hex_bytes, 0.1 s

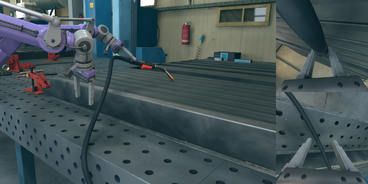R -212 242 931, -10 93 36, -81 -29 51, 64. L -33 140 1440, 74 66 13, -53 46 71, 35. Camera 420, 0 23 97, 100 -1 0

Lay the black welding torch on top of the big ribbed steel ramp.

7D97B084C84581773D3438B47C68B587884C872FF3
